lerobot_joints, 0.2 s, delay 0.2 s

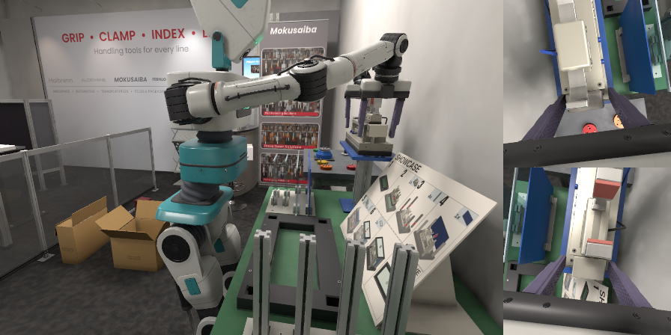R joints 99 -4 -67 40 -91 101 -44, 570 43 1114, -1 25 -97, 100 1 0, 84. L joints 101 43 -78 57 -78 106 -69, 563 316 1112, 0 -26 -97, -100 -2 1, 84. Torso joints 382. Base. Camera 364 -892 1223, -21 95 -25, 98 21 0
{"right_j1.pos": 98.7, "right_j2.pos": -4.3, "right_j3.pos": -66.7, "right_j4.pos": 39.6, "right_j5.pos": -91.5, "right_j6.pos": 101.1, "right_j7.pos": -44.5, "right_grip.pos": 66, "left_j1.pos": 101.0, "left_j2.pos": 42.7, "left_j3.pos": -78.0, "left_j4.pos": 57.4, "left_j5.pos": -78.4, "left_j6.pos": 106.2, "left_j7.pos": -69.1, "left_grip.pos": 66, "t1.pos": 382.1, "forward.pos": 0.0, "left.pos": 0.0, "turn_left.pos": 0.0}

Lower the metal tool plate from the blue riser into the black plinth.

{"right_j1.pos": 97.8, "right_j2.pos": -3.5, "right_j3.pos": -66.9, "right_j4.pos": 41.4, "right_j5.pos": -91.6, "right_j6.pos": 100.5, "right_j7.pos": -43.7, "right_grip.pos": 30, "left_j1.pos": 100.4, "left_j2.pos": 43.2, "left_j3.pos": -78.1, "left_j4.pos": 58.6, "left_j5.pos": -78.6, "left_j6.pos": 105.7, "left_j7.pos": -68.7, "left_grip.pos": 34, "t1.pos": 382.1, "forward.pos": 0.2, "left.pos": 0.0, "turn_left.pos": 0.0}
